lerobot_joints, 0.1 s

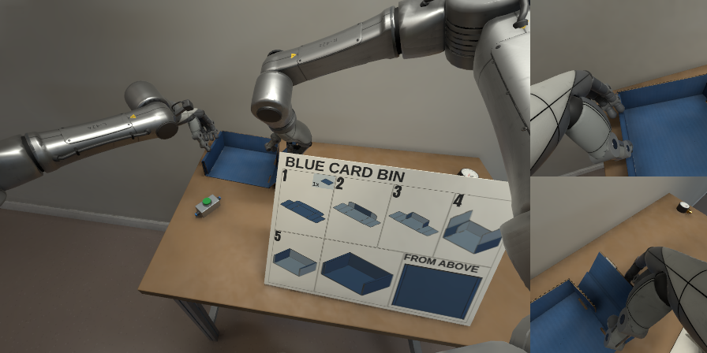R joints 101 44 -106 91 -98 77 -18, 650 -145 946, 29 25 -92, 7 -97 -24, 32, tips 14 19 122, 16 87 125, 7 47 79, -11 44 71. L joints 69 44 -72 89 67 -45 59, 754 66 921, -15 -38 -91, -97 23 6, 45, tips 14 -20 134, 24 -82 135, 7 -81 135, -11 -81 131. Torso joints 709. Base. Head -9 47. Camera 133 -12 1407, 67 -10 -73, -15 -99 0
{"right_j1.pos": 101.2, "right_j2.pos": 44.0, "right_j3.pos": -106.5, "right_j4.pos": 91.5, "right_j5.pos": -97.8, "right_j6.pos": 76.9, "right_j7.pos": -17.8, "right_grip.pos": 31, "right_thumb_x.pos": 14.5, "right_thumb_y.pos": 18.9, "right_thumb_z.pos": 122.4, "right_index_x.pos": 15.6, "right_index_y.pos": 87.0, "right_index_z.pos": 124.6, "right_middle_x.pos": 6.7, "right_middle_y.pos": 46.7, "right_middle_z.pos": 79.3, "right_ring_x.pos": -10.8, "right_ring_y.pos": 43.6, "right_ring_z.pos": 71.2, "left_j1.pos": 68.7, "left_j2.pos": 44.3, "left_j3.pos": -71.5, "left_j4.pos": 89.4, "left_j5.pos": 66.8, "left_j6.pos": -44.8, "left_j7.pos": 59.3, "left_grip.pos": 44, "left_thumb_x.pos": 13.6, "left_thumb_y.pos": -20.0, "left_thumb_z.pos": 133.6, "left_index_x.pos": 24.4, "left_index_y.pos": -82.2, "left_index_z.pos": 135.1, "left_middle_x.pos": 6.7, "left_middle_y.pos": -81.0, "left_middle_z.pos": 135.2, "left_ring_x.pos": -11.0, "left_ring_y.pos": -81.4, "left_ring_z.pos": 131.4, "t1.pos": 708.6, "forward.pos": 0.0, "left.pos": 0.0, "turn_left.pos": 0.0, "pan.pos": -8.6, "tilt.pos": 47.0}

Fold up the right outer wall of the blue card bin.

{"right_j1.pos": 102.8, "right_j2.pos": 37.6, "right_j3.pos": -105.5, "right_j4.pos": 86.9, "right_j5.pos": -98.8, "right_j6.pos": 79.1, "right_j7.pos": -15.1, "right_grip.pos": 27, "right_thumb_x.pos": 14.5, "right_thumb_y.pos": 19.3, "right_thumb_z.pos": 122.2, "right_index_x.pos": 17.0, "right_index_y.pos": 78.1, "right_index_z.pos": 122.7, "right_middle_x.pos": 6.8, "right_middle_y.pos": 46.8, "right_middle_z.pos": 80.7, "right_ring_x.pos": -10.7, "right_ring_y.pos": 43.7, "right_ring_z.pos": 71.4, "left_j1.pos": 68.4, "left_j2.pos": 44.0, "left_j3.pos": -71.8, "left_j4.pos": 89.1, "left_j5.pos": 66.6, "left_j6.pos": -44.7, "left_j7.pos": 59.5, "left_grip.pos": 46, "left_thumb_x.pos": 13.7, "left_thumb_y.pos": -18.6, "left_thumb_z.pos": 133.9, "left_index_x.pos": 24.2, "left_index_y.pos": -84.5, "left_index_z.pos": 135.3, "left_middle_x.pos": 6.6, "left_middle_y.pos": -80.9, "left_middle_z.pos": 135.3, "left_ring_x.pos": -11.0, "left_ring_y.pos": -80.8, "left_ring_z.pos": 131.4, "t1.pos": 708.0, "forward.pos": 0.0, "left.pos": 0.1, "turn_left.pos": 0.0, "pan.pos": -8.6, "tilt.pos": 47.0}
